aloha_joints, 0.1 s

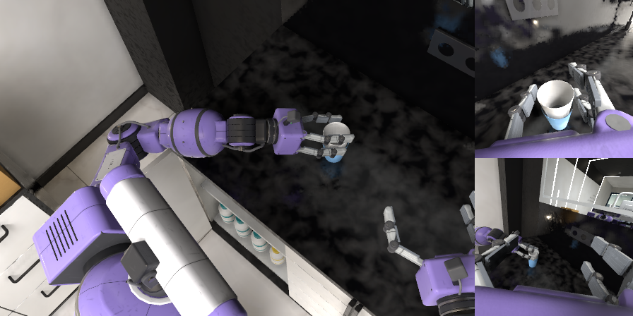R joints 49 56 47 123 -80 76 -6, 529 -274 1248, 68 73 -7, 73 -68 -2, 128. L joints 64 55 -27 121 -142 43 35, 676 10 995, 72 -63 -30, -63 -77 11, 70. Torso joints 360. Camera 134 -310 2070, 27 38 -88, 67 -73 -11
[1.111, 0.963, -0.470, 2.106, -2.478, 0.751, 0.602, 0.54, 0.856, 0.970, 0.827, 2.141, -1.393, 1.325, -0.111, 1.00, 0.360]

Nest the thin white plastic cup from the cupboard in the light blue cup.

[1.111, 0.963, -0.470, 2.106, -2.477, 0.751, 0.602, 0.61, 0.856, 0.970, 0.827, 2.141, -1.393, 1.325, -0.111, 1.00, 0.360]
